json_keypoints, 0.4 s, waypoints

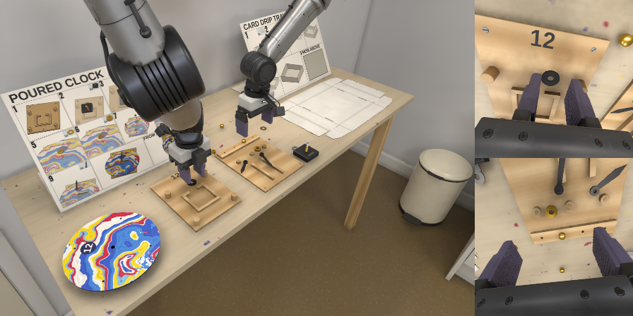R 8 -263 92, 0 0 -100, 22 97 0, 94. L 61 -36 41, 0 0 -100, -23 -97 0, 34. Base. Camera -399 448 624, 43 -65 -63, -83 -56 1
{"right": {"points": [8.3, -263.1, 212.3, -4.4, -318.3, 92.2, 21.0, -207.2, 92.4]}, "left": {"points": [61.1, -36.0, 160.7, 55.2, -62.1, 40.7, 67.4, -9.5, 40.7]}, "base": [0.0, 0.0, 0.000]}

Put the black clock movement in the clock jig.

{"right": {"points": [8.0, -263.2, 212.3, -4.7, -318.5, 92.2, 20.7, -207.4, 92.4]}, "left": {"points": [60.2, -30.1, 140.7, 54.2, -56.4, 20.7, 66.0, -3.6, 20.8]}}
